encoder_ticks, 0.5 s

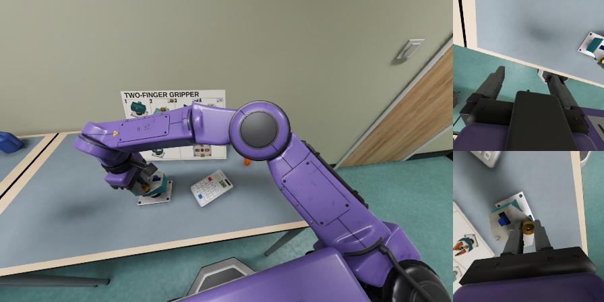R joints 121 -19 67 64 104 92 155, 427 181 914, 0 0 -100, -94 34 0, 25. L joints 170 79 39 96 -5 -159 84, 399 481 1074, 0 0 -100, 0 -100 0, 94. Torso joints 641. Base. Head -15 48. Camera 126 -20 1355, 65 -17 -74, -26 -97 0
3419,1830,2810,2776,3234,3091,3807,25,3982,2946,2492,3140,1994,237,3007,94,641,0,0,2048,1877,2595

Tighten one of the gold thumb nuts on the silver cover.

3419,1830,2810,2774,3235,3093,3806,35,3979,2945,2494,3140,1993,239,3005,94,641,0,0,2048,1878,2595
